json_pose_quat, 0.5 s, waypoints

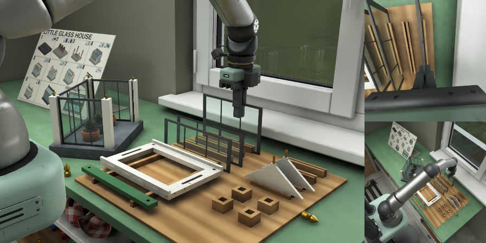R 699 52 888, 0 0 -100, 100 0 0, 2. Camera -117 -582 1209, 66 68 -32, 72 -69 0
{"arm": {"position": [0.699, 0.052, 0.888], "rotation": [0.001, 0.707, 0.707, -0.001], "gripper": 0.002}}

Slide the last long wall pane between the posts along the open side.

{"arm": {"position": [0.694, 0.059, 0.929], "rotation": [0.002, 0.709, 0.705, -0.001], "gripper": 0.000}}
